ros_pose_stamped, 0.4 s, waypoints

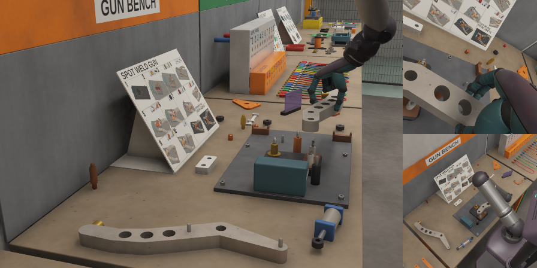R 368 -228 158, 0 1 -100, 94 -34 0, 41, tips 15 19 124, 24 75 126, 6 75 125, -10 42 56, -22 42 51. Base. Camera 301 1020 487, 31 -90 -32, -95 -32 -1
pose: {position: {x: 0.3678, y: -0.2282, z: 0.1584}, orientation: {x: -0.818, y: -0.575, z: -0.004, w: 0.002}}
gripper: {position: 0.0411}
thumb: {thumb_x: 0.0150, thumb_y: 0.0187, thumb_z: 0.1243}
index: {index_x: 0.0239, index_y: 0.0748, index_z: 0.1255}
middle: {middle_x: 0.0061, middle_y: 0.0747, middle_z: 0.1253}
ring: {ring_x: -0.0103, ring_y: 0.0421, ring_z: 0.0559}
little: {little_x: -0.0218, little_y: 0.0417, little_z: 0.0508}
base: {forward: 0.0000, left: 0.0000, turn_left: 0.000}

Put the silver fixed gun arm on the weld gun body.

pose: {position: {x: 0.3516, y: -0.2504, z: 0.1217}, orientation: {x: -0.840, y: -0.542, z: 0.000, w: 0.002}}
gripper: {position: 0.0266}
thumb: {thumb_x: 0.0180, thumb_y: 0.0521, thumb_z: 0.1141}
index: {index_x: 0.0222, index_y: 0.0564, index_z: 0.1213}
middle: {middle_x: 0.0055, middle_y: 0.0572, middle_z: 0.1193}
ring: {ring_x: -0.0106, ring_y: 0.0424, ring_z: 0.0557}
little: {little_x: -0.0213, little_y: 0.0417, little_z: 0.0507}
